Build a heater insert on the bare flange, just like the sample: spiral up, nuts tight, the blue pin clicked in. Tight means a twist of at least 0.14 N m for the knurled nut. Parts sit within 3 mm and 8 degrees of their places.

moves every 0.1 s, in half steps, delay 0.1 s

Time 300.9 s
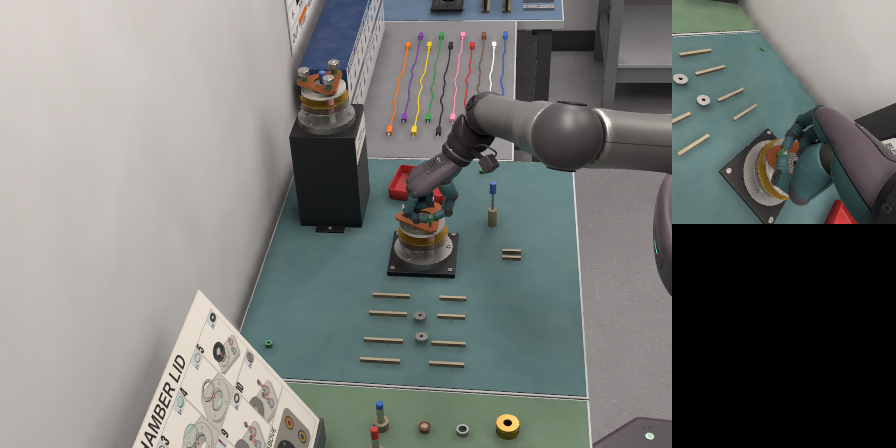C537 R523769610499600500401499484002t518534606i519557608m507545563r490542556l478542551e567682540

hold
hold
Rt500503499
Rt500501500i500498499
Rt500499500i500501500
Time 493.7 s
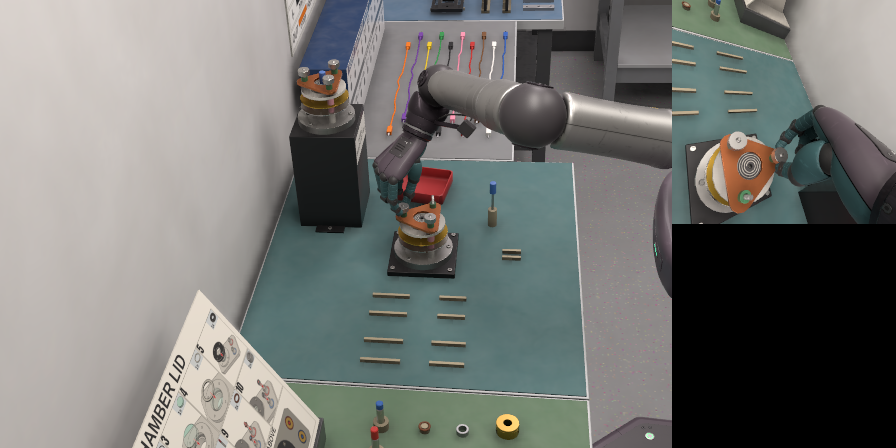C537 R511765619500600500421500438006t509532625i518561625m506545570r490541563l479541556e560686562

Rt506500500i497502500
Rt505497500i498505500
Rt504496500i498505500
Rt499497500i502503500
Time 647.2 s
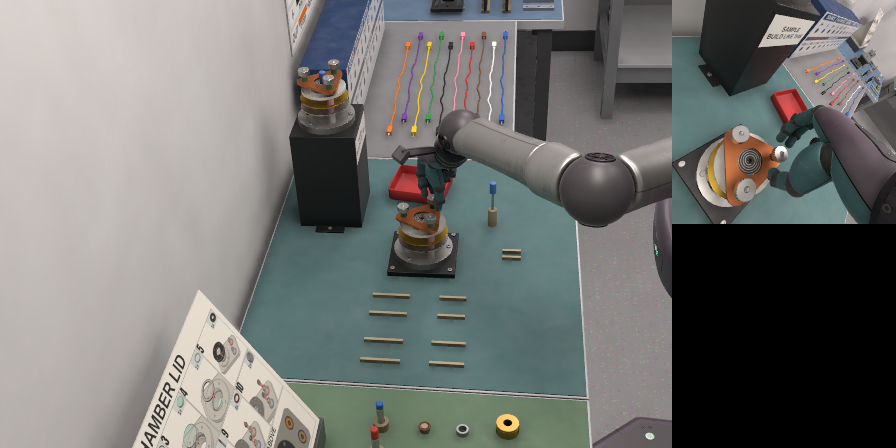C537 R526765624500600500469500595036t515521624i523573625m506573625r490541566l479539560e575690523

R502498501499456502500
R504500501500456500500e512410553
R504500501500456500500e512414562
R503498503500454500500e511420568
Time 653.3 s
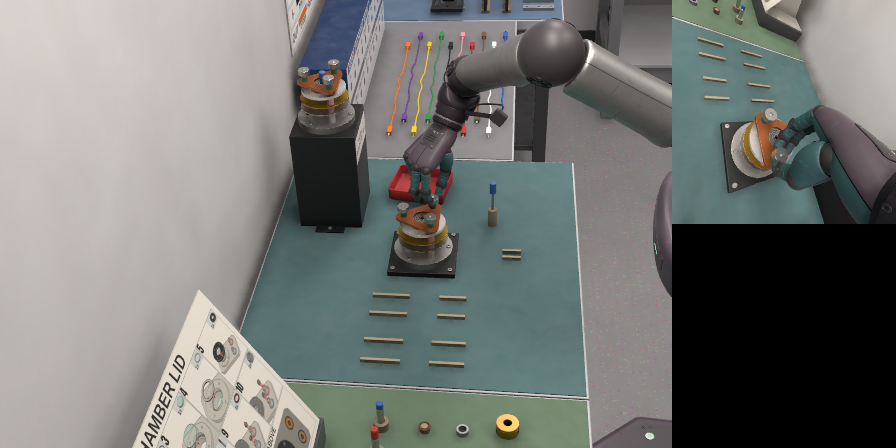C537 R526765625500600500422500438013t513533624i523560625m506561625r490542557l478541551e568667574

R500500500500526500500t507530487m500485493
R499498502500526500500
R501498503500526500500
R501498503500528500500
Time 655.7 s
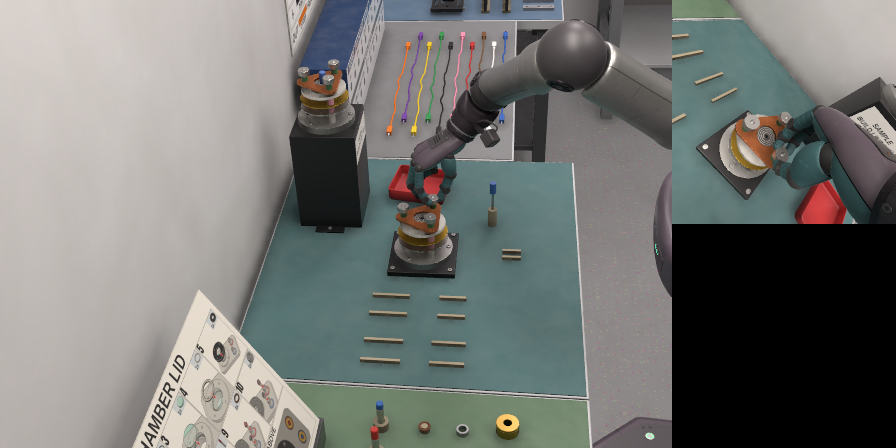C537 R526765624500600500401500490010t513534624i524558625m504560624r490542556l478542551e573663562

R499498504500510500500
R501498504500510500500
R501498503500510500500
R501498503500510500500e500504489
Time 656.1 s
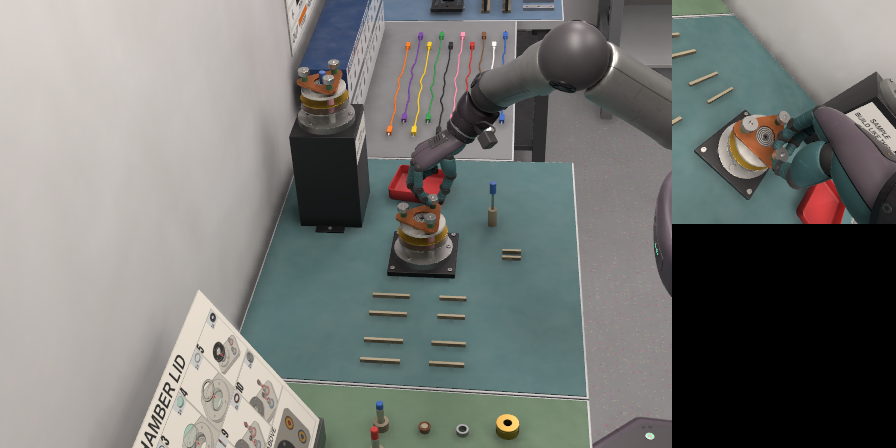C537 R526765624500600500400500495010t514534624i524558624m504560624r490542556l478542551e573662561

R501498503500508500500
R501498503502508501500
R501498503501510503500
R501498504501510503500
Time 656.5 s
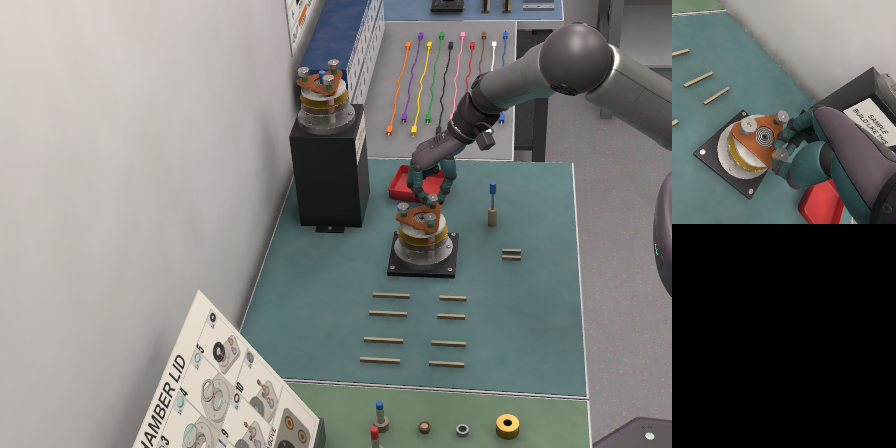C537 R526765624500600500400500500010t514534624i524558624m504560624r490542556l478542551e573663559

R501498504500510500500
R501498504500510500500t511530486m501486493
R502500501500498500500
hold
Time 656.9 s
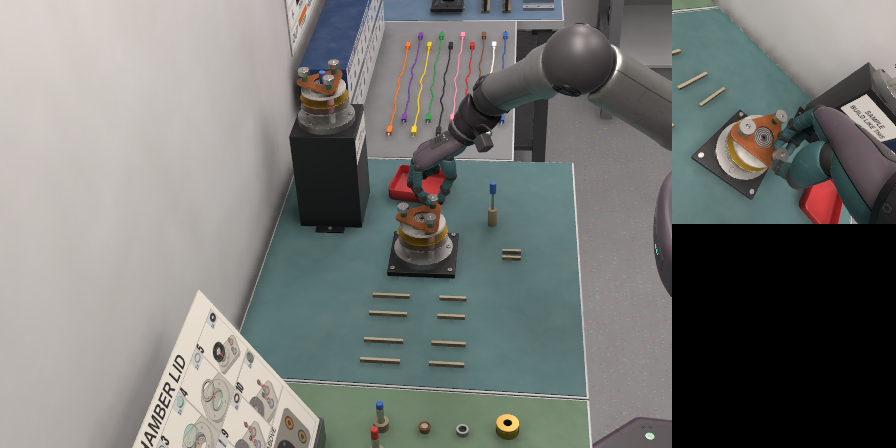C537 R526765624500600500400500505010t513534624i524558624m505561624r490542556l478542551e574662558

hold
hold
hold
hold
hold
hold
Ri497487495m500485493
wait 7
Rt512529487i496486495
hold
hold
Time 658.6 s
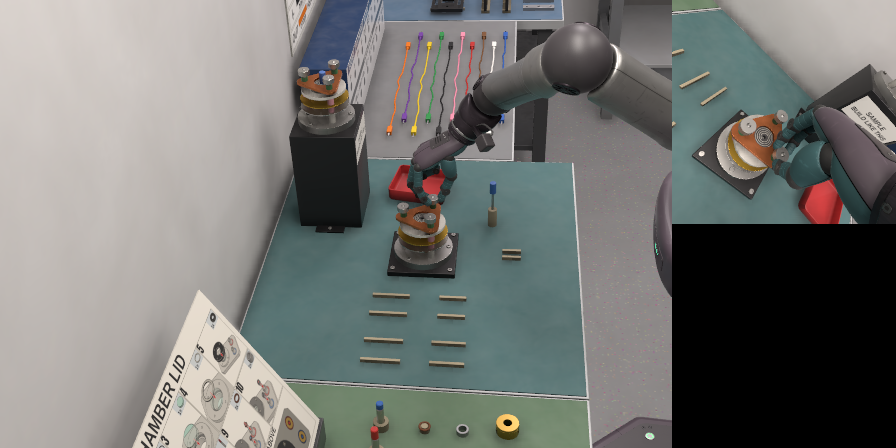C537 R526765624500600500400500502011t515534624i523559625m505561625r490542556l478542551e574662559

hold
Rt508524490i498489495m501488494
R504498506t494504499i500498499m501495498
Rt491482506i501504501m500504501
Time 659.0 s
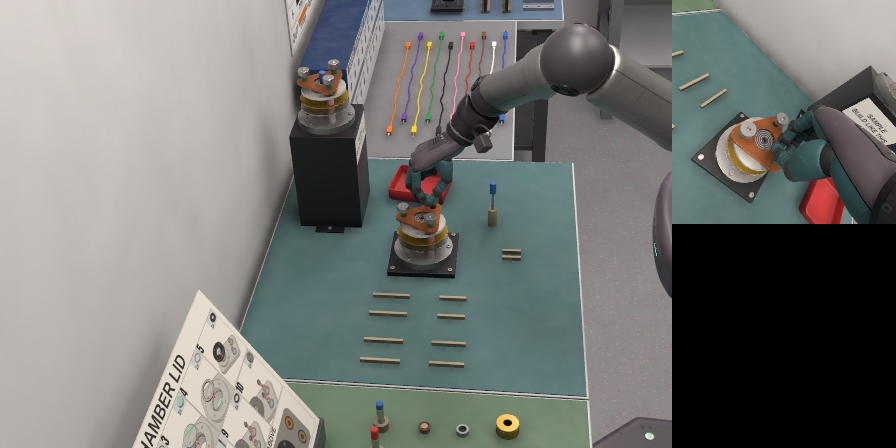C537 R525765624500600500400500502000t527551618i522556624m505558624r490542556l478542551e573662559

Rt491480506i501506501m499506501
Rt490478506i501508501m499507501
R510502508t488469505i500513500m500513500r500498503l501498502
Rt487473502i500511501m501510501r500498506l501498506
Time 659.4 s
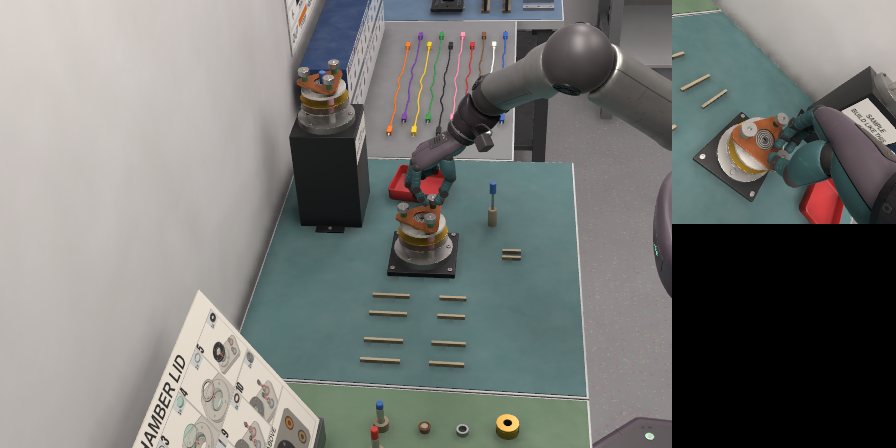C537 R526765624500600500400500503022t518529624i523565625m504567625r490542557l478541551e574662559

Rt495487500m502505500r500498506l500499504
Rt499500500r500500503l500499503
Rt502506500i501501500m501499500r500500502l500500502
Rr500500502
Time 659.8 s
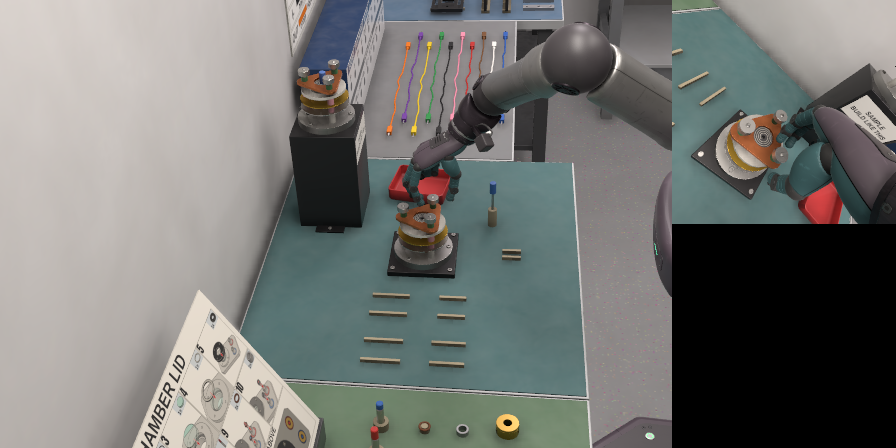C537 R526765624500600500400500503038t514519624i523572626m506572625r490540562l479539556e574662559

R502496501l500500502
R502490501500496500500r500500502l500500502
R504482501500488500500r500500502
R504476501499476502500
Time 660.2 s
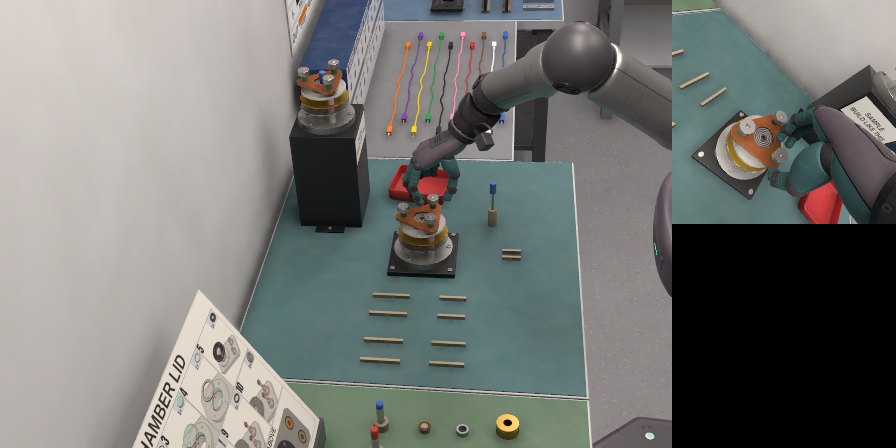C537 R526763624500600500400500500036t515521624i524572626m506572625r490540565l478539559e574662559

R502474501499468502500
R498476499500462500500
R491484497500460500500e489508524
R484492496500458500500
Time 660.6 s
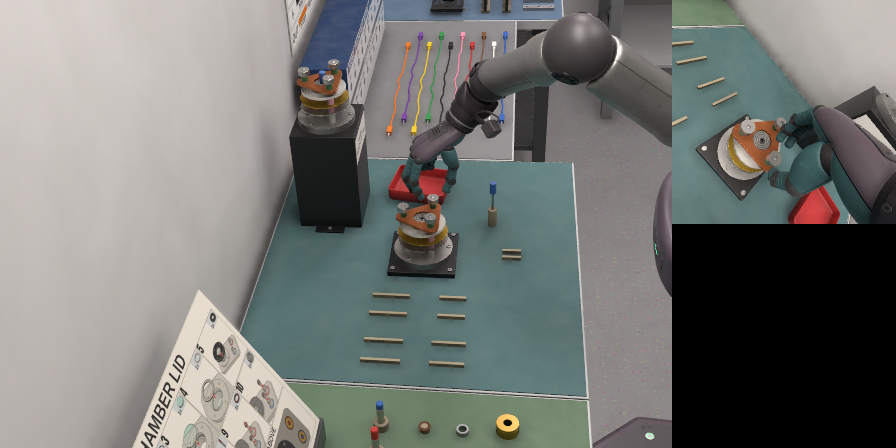C537 R525760624500600500402500478036t515521624i524572626m506572625r490540566l478539559e574660563

R479498494498458499500
R479498494498456499500
R479498492498456499500
R479498492499456502500e482522525
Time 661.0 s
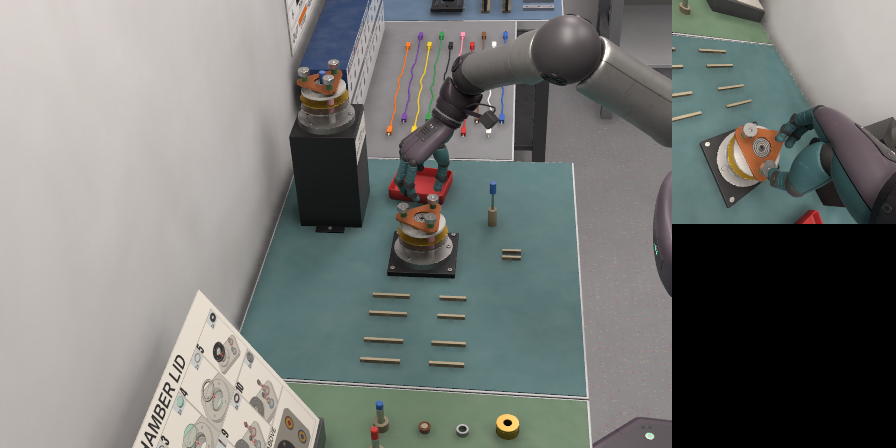C537 R521759623500600500412500453036t515521624i524572626m506572625r490540566l478539559e571663569

R479500492499458502500
R477500492500458500500
R477498494500458500500
R477498492500456500500
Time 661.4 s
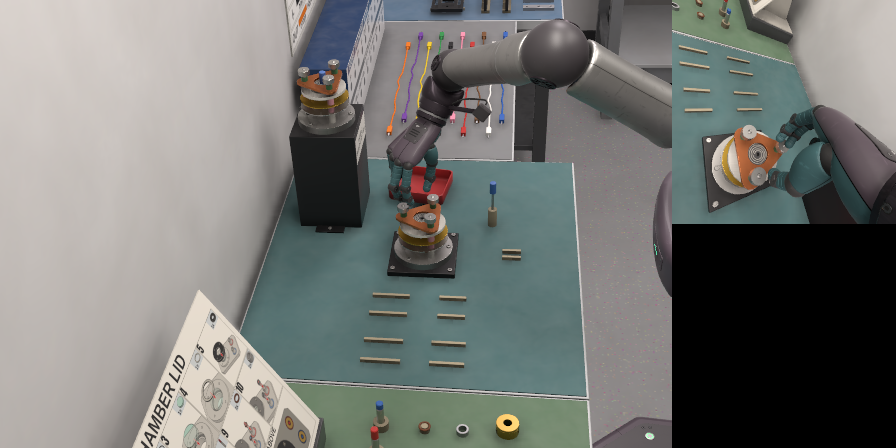C537 R517759621500600500427500432036t515521624i524572626m506572625r490540566l478539559e568667573

R479498494500456500500e482528525
R479498492500456500500e481532523
R481500493500458500500e481532523
R485504495497462501500e484530522
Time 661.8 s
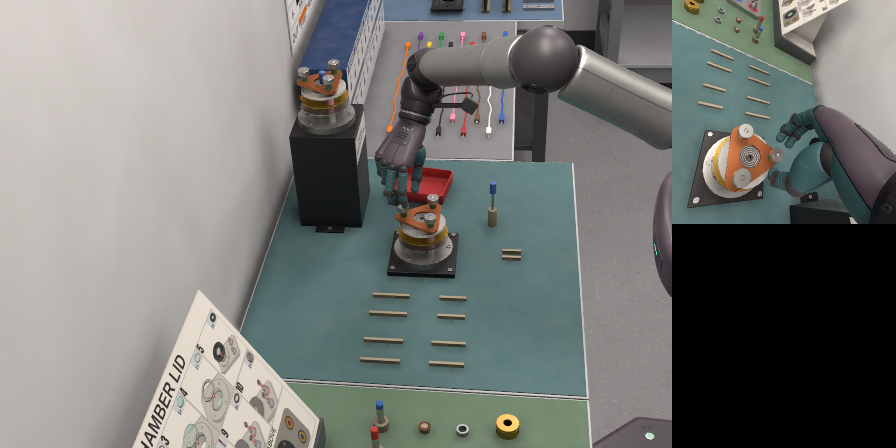C537 R513759620500600500448500415036t515521624i524572626m506572625r490540566l478539559e565672577

R491512497497466501500
R496520499500472500500
R501522498500478500500
R502520501500484500500
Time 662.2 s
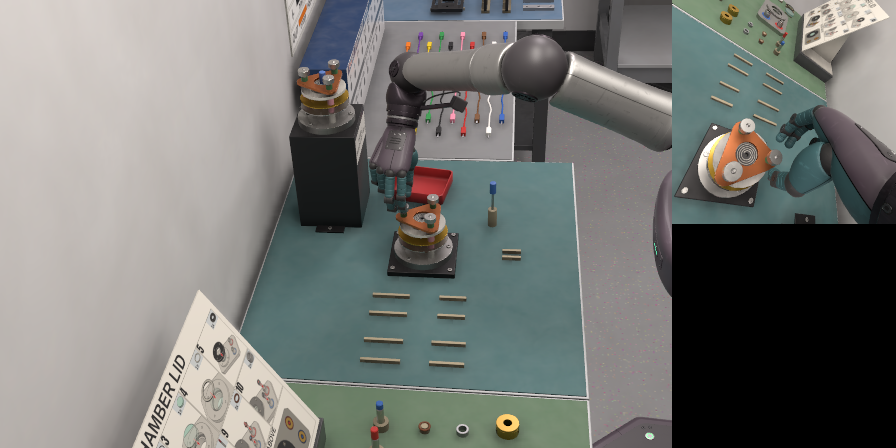C537 R511762619500600500465500406036t515521624i524572626m506572625r490540566l478539559e563677580

R504516501
R502512501
hold
hold
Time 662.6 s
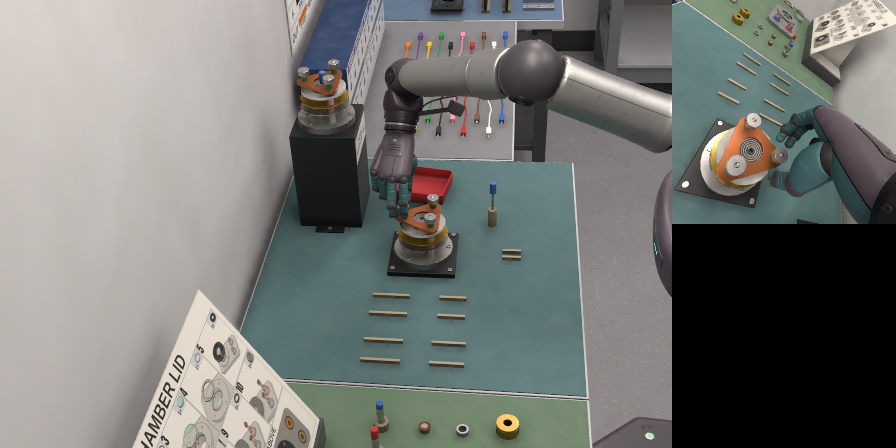C537 R511765619500600499468499405036t515521624i524572626m506572625r490540566l478539559e562679581

hold
Ri500499500
Rt501504499i499497499m500498499
R502498501t500503500i500496500m500497500
Rt500504500i500495500m500496500
Rm500496501
Rt500503500i500495500m500496500
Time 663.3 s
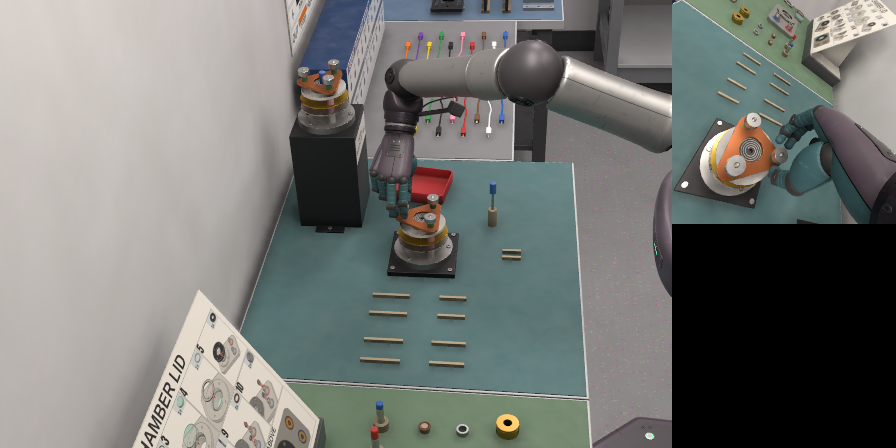C537 R511765619500600499468499405028t515525624i524568625m506569625r490540566l478539559e562679581

Rt500503500i500495500m500495500
Rt500503500i500495500m500495500
Rt500503500i500495500m500495500
Rt500503500i500495500m500495500
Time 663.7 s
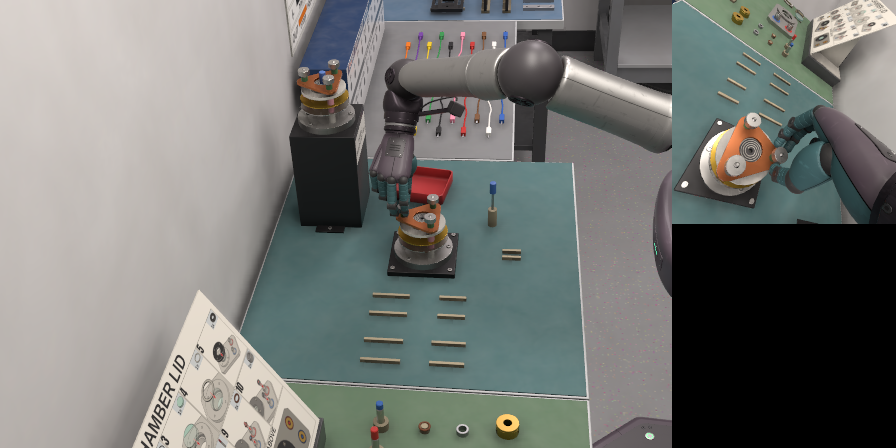C537 R511765619500600499468499405020t515528624i524563626m506563625r490540566l478539559e562679581

Rt500503501i500500499m500495500
Rt500501501m500500499
Rt501510497i499493498m500495497r500500499
Rt502519493i498487497m499491495r500500497l501500497
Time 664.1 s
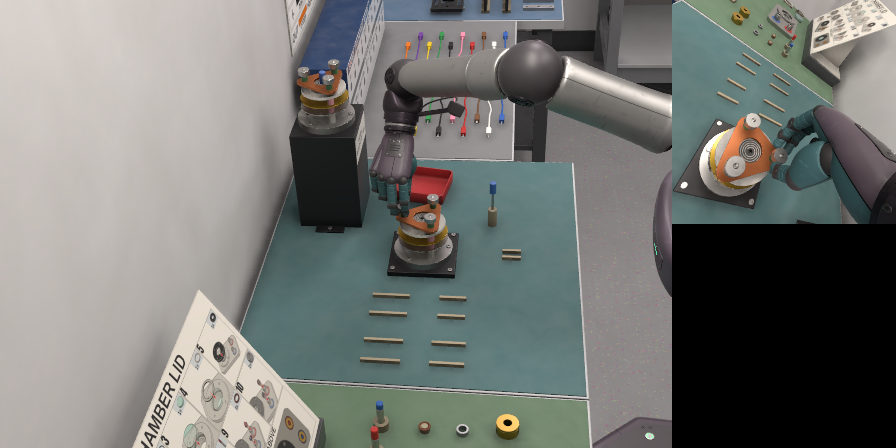C537 R511765619500600499468499405017t515530625i524562625m506561626r490540566l478539559e562679581

R502498501t502517494i498488497
Rt502519493i497488496m499490496r500500497
Rm500490496r500500497l501500498
Rt503520493i497488496l500500498
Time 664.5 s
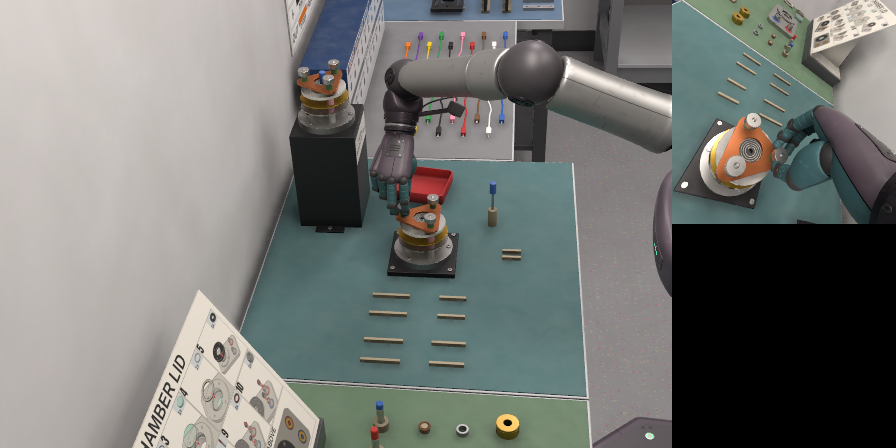C537 R511765619500600499468499405013t514532624i524560626m506560625r490540561l479539555e562679581

Rt504523491i498486495m500489495r500500497l500500498
Rt503522492r500501497l500500498
Rt503518493i498488496m500491496l500501498
Rt503521492i497487495m500489495r500501498l500501498
Rt504526489i496485494m500487494r500501498
R501498503500508500500t504527489l500501499
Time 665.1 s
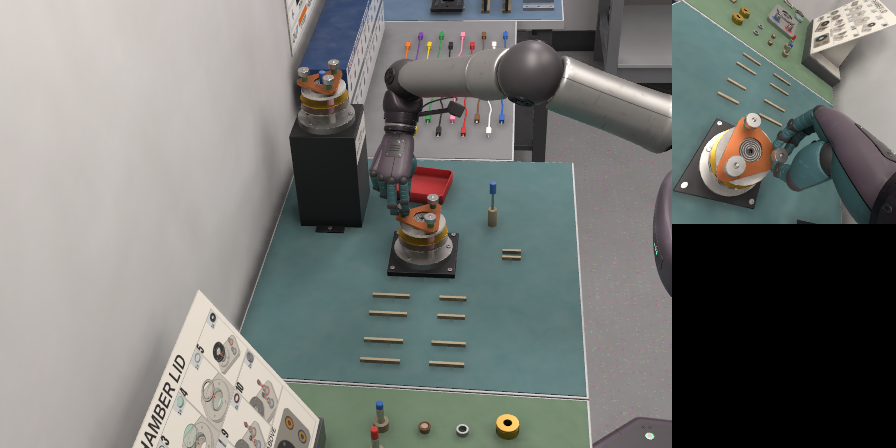C537 R511765619500600499469499405012t514532624i524559626m506559625r490541558l479540552e562679581

R501498503500518500500i497484494r500501499l500501499
R503498503500526500500r500501499
R503498503502528501500
R504498501502530501500e504490482
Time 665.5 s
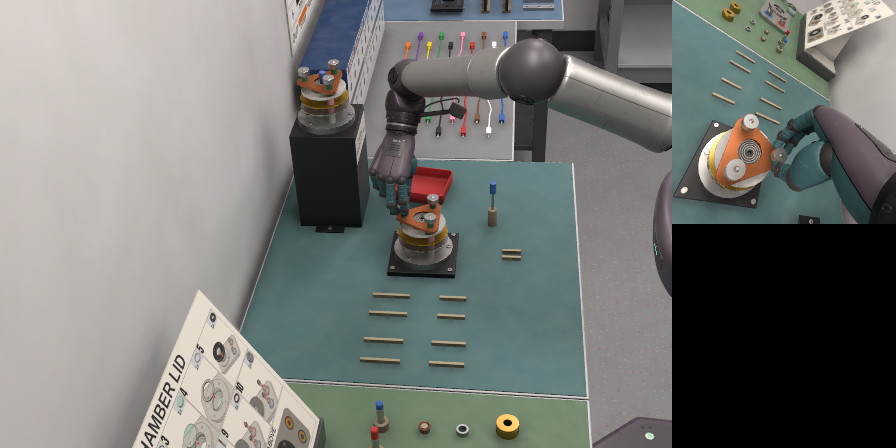C537 R511765619500600499459499409012t513532624i525559626m507560625r490542556l478541551e563677580

R502498501502530501500
R501498503500530500500t507527489i496485494m498486493r500501499
R501498503500528500500
R501498503500528500500t509528488
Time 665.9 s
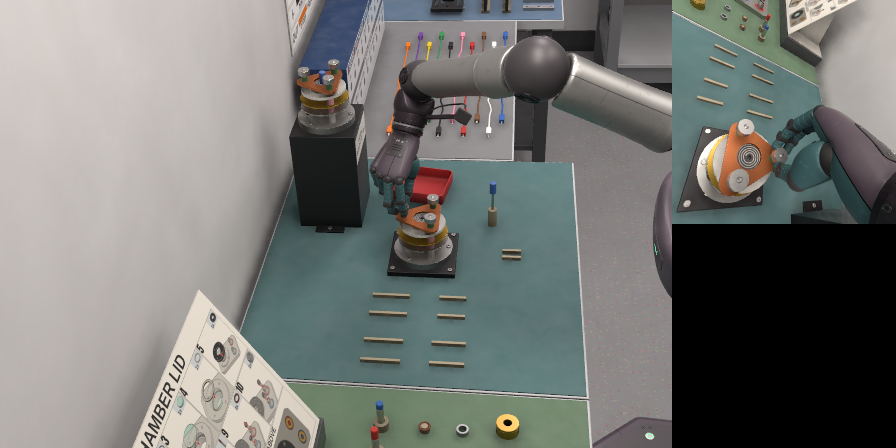C537 R511765619500600499443499418012t512532623i525558625m507560625r490543556l478541551e564675577

R501498503502530501500
R501498503502530501500
R502498501500530500500t510527488
R502498501500528500500e504492478
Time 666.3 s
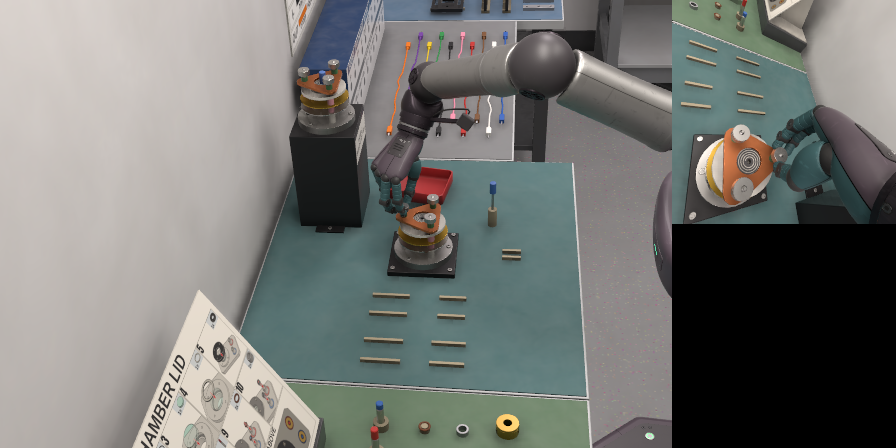C537 R511765619500600499430500429011t512533623i525559625m506559625r490543556l478541551e565672574

R503498499500528500500e504492476
R503498499502528501500e504492476
R502498501500530500500e508490479
R502498501500530500500e508490479
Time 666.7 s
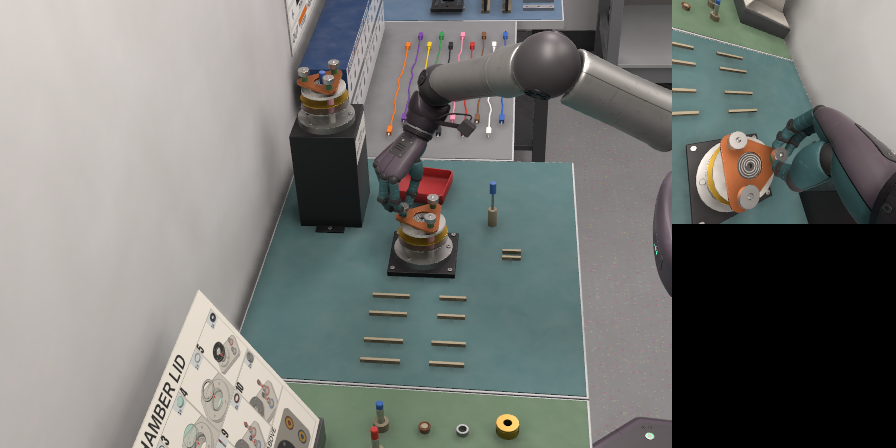C537 R511765619500600499418500442010t515533623i525558625m505559625r490543556l478541551e566670570

R502498501500528500500e508492479
R502498501502528501500e506492477
R502498501502528501500
R502498501500530500500
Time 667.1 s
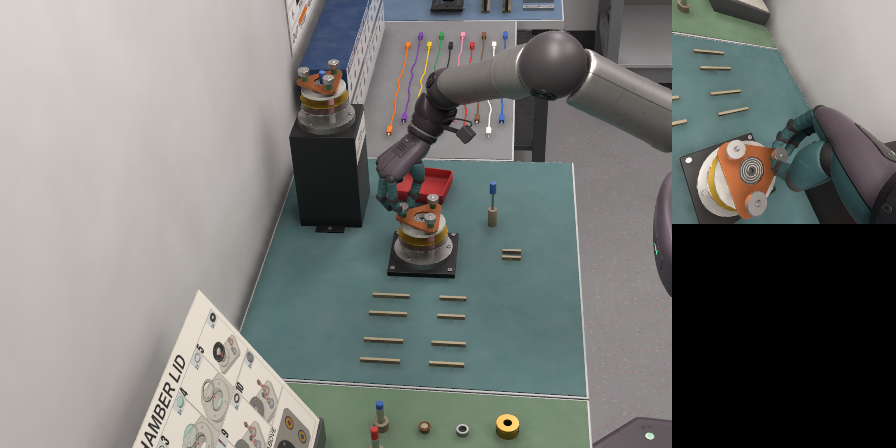C537 R511765619500600499410500457010t515533623i525558625m505559625r490543556l478541551e568668566

R502498501500530500500
R501498503500530500500
R501498503500528500500t507526489i496485493
R501498503500528500500
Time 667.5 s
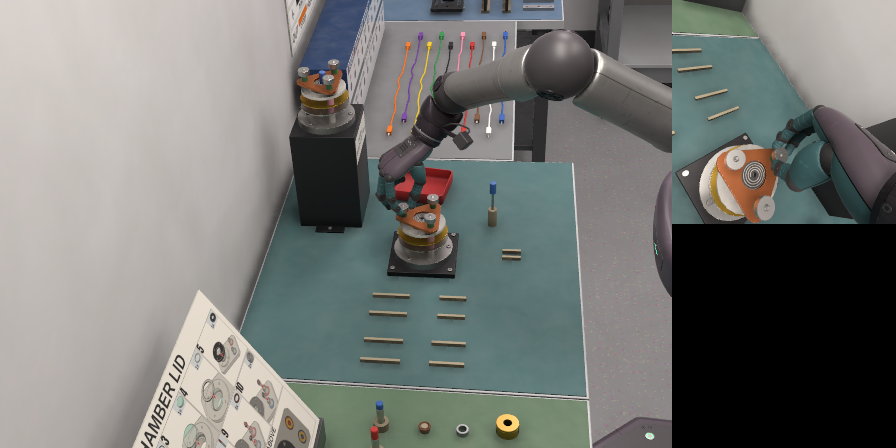C537 R511765619500600499403500474010t515533623i525558625m505559625r490543556l478541551e569667563

R501498503500530500500e506498472
R502498501502530501500e507500469
R502498501502530501500
R501498503500530500500
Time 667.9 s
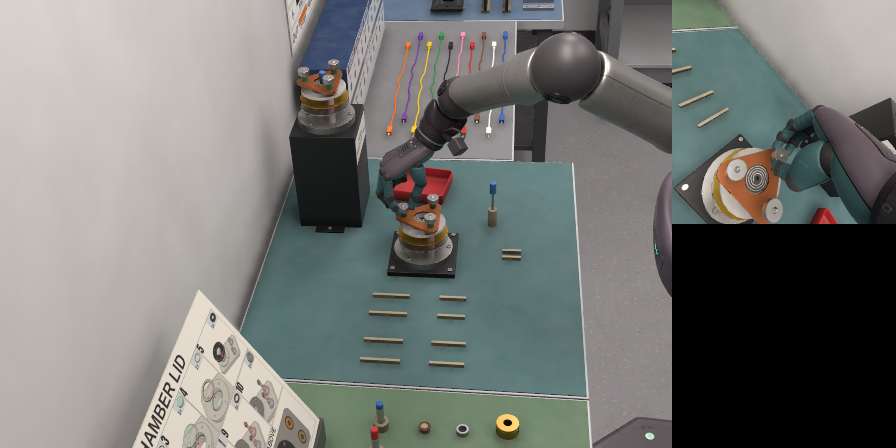C537 R511765619500600500400500491010t515533623i525557625m505559625r490543556l478541551e571666558

R501498503500530500500
R501498503500528500500
R501498503500528500500
R501498503500530500500
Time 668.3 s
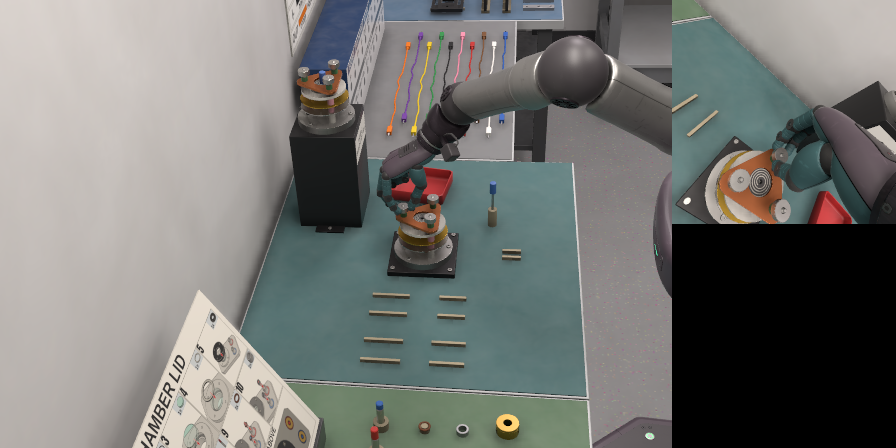C537 R511765619500600500400500509010t515533623i525557625m505559625r490543556l478541551e572665554

R501498503500530500500
R501498503502530501500e505506470
R501498503502530501500e505506470
R501498503500530500500e505508470
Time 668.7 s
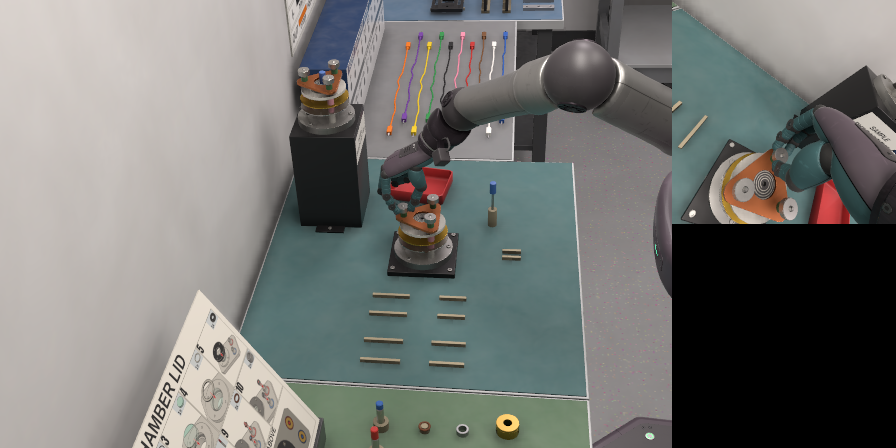C537 R511765619499600500403500526010t514533623i525557625m505559625r490543556l478541551e573666549

R501496503500528500500
R501496503500522500500t509527488i496486494m500487494
R501496503500516500500
R501498503500514500500
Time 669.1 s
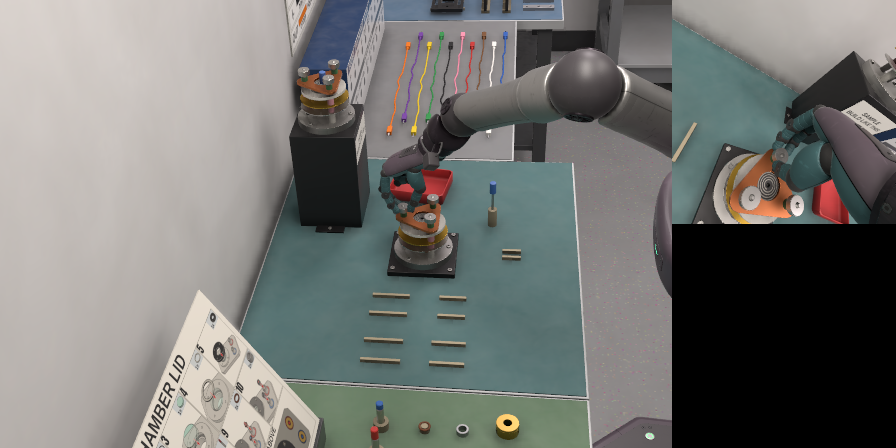C537 R511765619500600500409500540010t513533623i524557625m506559625r490543556l478541551e574667546

R503498503500512500500
R503498503500510500500
R503498503500510500500
R503498503500510500500
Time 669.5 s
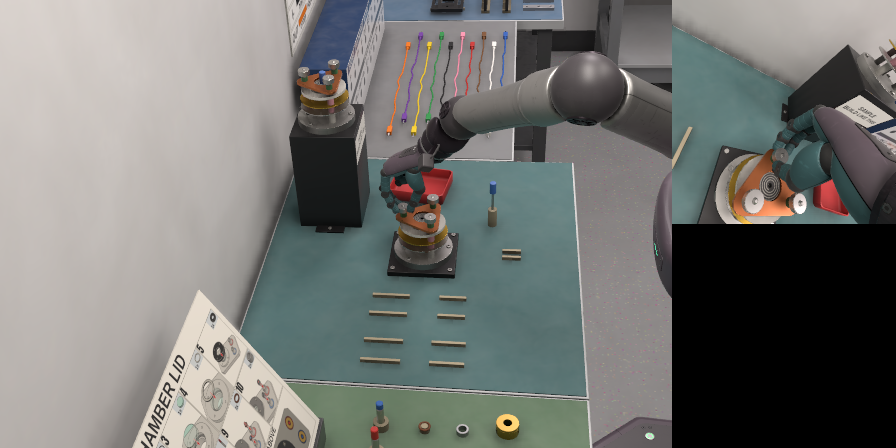C537 R511765619499600500411500546011t514532623i524557625m506559625r490543556l478541551e575667545

R503498503500510500500
R503498503500510500500
R501498503500510500500t510528488
R501498503500512500500
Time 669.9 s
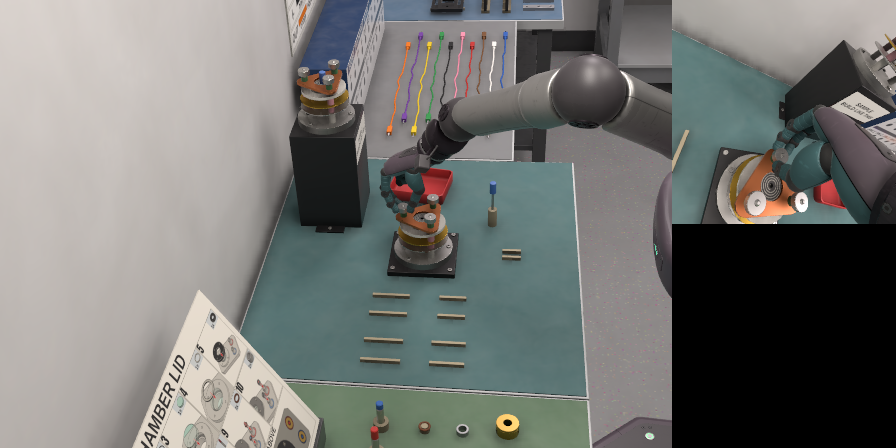C537 R511765619499600500414500551011t514532623i524557625m506559625r490543556l478541551e575667543

R501498503500512500500
R503498503500510500500
R503498503500510500500
R503498503500510500500
